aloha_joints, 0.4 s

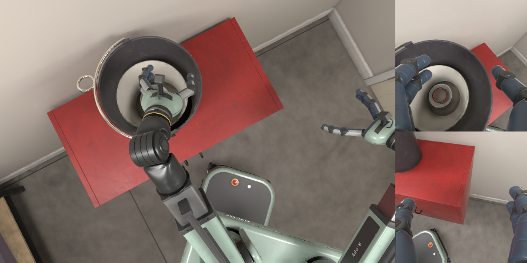R joints 2 109 56 42 -83 33, 591 -27 1223, 38 66 -65, 87 -50 0, 126, tips 0 -75 146, 12 74 147, -12 74 147. L joints 46 126 76 26 -84 62, 507 491 1358, 74 13 -66, 18 -98 1, 85, tips 0 52 146, 12 -50 148, -12 -50 148. Torso joints 715. Camera 357 382 2025, 5 0 -100, 29 -96 2
[0.806, 2.206, 0.076, 0.462, -1.474, 1.080, 0.68, 0.000, 0.052, 0.146, 0.012, -0.050, 0.148, -0.012, -0.050, 0.148, 0.039, 1.908, 0.056, 0.740, -1.453, 0.571, 1.00, 0.000, -0.075, 0.146, 0.012, 0.074, 0.147, -0.012, 0.074, 0.147, 0.715]

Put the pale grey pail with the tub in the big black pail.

[0.809, 2.209, 0.076, 0.468, -1.466, 1.076, 1.00, 0.000, 0.076, 0.146, 0.012, -0.074, 0.147, -0.012, -0.074, 0.147, 0.039, 1.908, 0.056, 0.740, -1.454, 0.572, 1.00, 0.000, -0.075, 0.146, 0.012, 0.074, 0.147, -0.012, 0.074, 0.147, 0.715]
